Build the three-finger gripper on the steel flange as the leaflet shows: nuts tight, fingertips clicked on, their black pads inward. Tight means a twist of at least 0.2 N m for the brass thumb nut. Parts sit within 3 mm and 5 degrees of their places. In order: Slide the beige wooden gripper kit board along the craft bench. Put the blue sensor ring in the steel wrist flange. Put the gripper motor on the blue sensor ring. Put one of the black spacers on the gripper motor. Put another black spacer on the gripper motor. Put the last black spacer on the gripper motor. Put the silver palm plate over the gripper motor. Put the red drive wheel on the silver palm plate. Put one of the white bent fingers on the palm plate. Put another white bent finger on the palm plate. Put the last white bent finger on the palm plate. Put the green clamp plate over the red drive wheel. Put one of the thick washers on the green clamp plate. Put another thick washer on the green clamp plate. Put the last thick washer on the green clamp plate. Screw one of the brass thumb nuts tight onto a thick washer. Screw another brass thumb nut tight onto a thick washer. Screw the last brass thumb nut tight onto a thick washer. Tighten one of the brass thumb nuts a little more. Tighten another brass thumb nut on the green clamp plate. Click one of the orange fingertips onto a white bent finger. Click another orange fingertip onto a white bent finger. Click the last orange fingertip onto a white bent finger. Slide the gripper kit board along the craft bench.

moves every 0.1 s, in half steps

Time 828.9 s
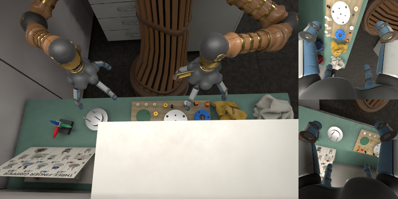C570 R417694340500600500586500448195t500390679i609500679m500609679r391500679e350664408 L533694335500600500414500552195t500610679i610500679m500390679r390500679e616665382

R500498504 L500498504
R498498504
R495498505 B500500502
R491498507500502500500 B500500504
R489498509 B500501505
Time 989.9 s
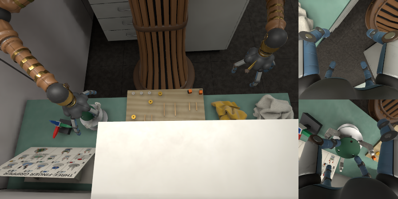C570 R390739322500600501596500473069t500456675i616500677m500544675r384500677e328636400 L613753380500600500400500502150t500585679i585500679m500416679r416500679e631688483

hold
hold
hold
hold
R500504502498498500500
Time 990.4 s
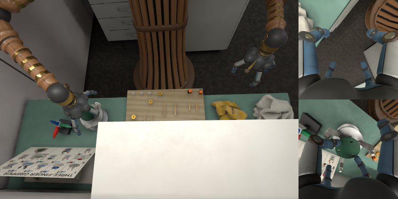C570 R390739322500600500596500473069t500456675i616500677m500544675r384500677e328637400 L613752380500600500400500502150t500585679i585500679m500416679r416500679e631688483

R502510500
R502510502498498500500
R500506502
R500506502
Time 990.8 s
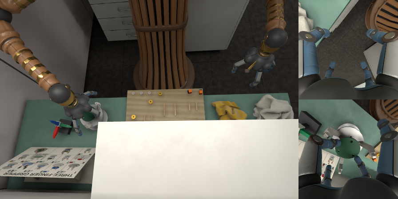C570 R390742322500600499597500475069t500456675i616500677m500544675r384500677e328638400 L613753380500600500400500502150t500585679i585500679m500416679r416500679e631688483

R500508502
R500512502
R500516502500500500500
R500520504
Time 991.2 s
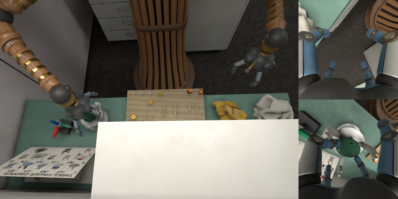C570 R390744322500600499597500475069t500456675i616500677m500544675r384500677e329640399 L613753380500600500400500502150t500585679i585500679m500416679r416500679e631688483

R500520504
R501526504
R501530504
R500530504
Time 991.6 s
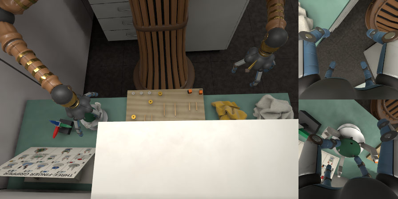C570 R390744322498600499597501475069t500456674i616500677m500545675r384500677e329640399 L613753381500600500400500502150t500585679i585500679m500416679r416500679e631688483

hold
hold
R499518506
R499508506
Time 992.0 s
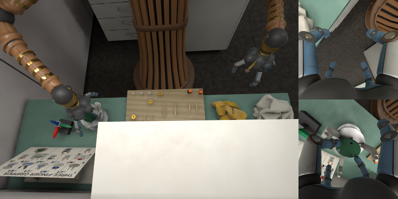C570 R390744322498600500597502475069t500456674i616500677m500544674r384500677e330640398 L613753381500600500400500502150t500585679i585500679m500416679r416500679e631688483

R499496506
R499486506e495488505
R499476506
R501472504
